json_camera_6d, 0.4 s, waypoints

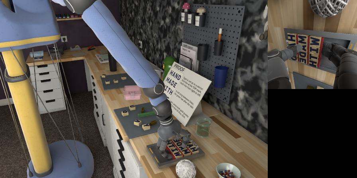R 202 290 997, 32 82 48, -89 43 -14, 64, tips 0 -44 171, 15 43 172, -15 43 172. Base. Camera 1460, -4 -91 -41
{"arm": {"position": [0.202, 0.290, 0.997], "rotation": [0.323, 0.380, -0.867, -0.890, 0.434, -0.141], "gripper": 0.064, "thumb": [0.000, -0.044, 0.171], "index": [0.015, 0.043, 0.172], "middle": [-0.015, 0.043, 0.172]}, "base": [0.000, 0.000, 0.000]}

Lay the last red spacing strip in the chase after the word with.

{"arm": {"position": [0.196, 0.278, 0.991], "rotation": [0.323, 0.380, -0.867, -0.890, 0.434, -0.141], "gripper": 0.064, "thumb": [0.000, -0.044, 0.170], "index": [0.015, 0.042, 0.172], "middle": [-0.015, 0.043, 0.172]}, "base": [0.000, 0.000, 0.001]}
